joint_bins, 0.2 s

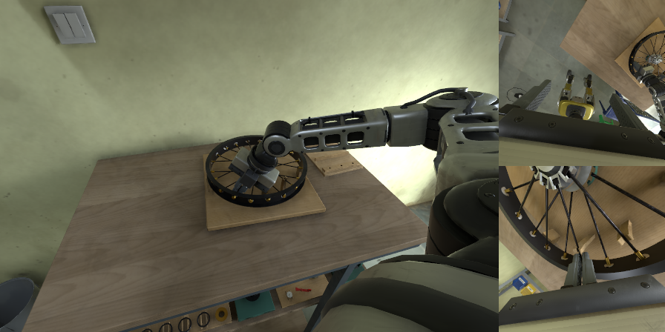R joints 70 75 -89 111 75 -47 99, 453 -298 79, 39 25 -88, -76 -44 -47, 4. L joints 135 12 -91 63 -52 115 -120, 399 48 510, 0 0 -100, 0 -100 0, 110. Torso joints 483. Base. Head -39 39. Camera 105 -54 508, 60 -49 -63, -63 -77 0

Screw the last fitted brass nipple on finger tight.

126 130 129 129 128 132 127 45 128 129 128 129 128 128 129 255 128 128 128 128 128 128
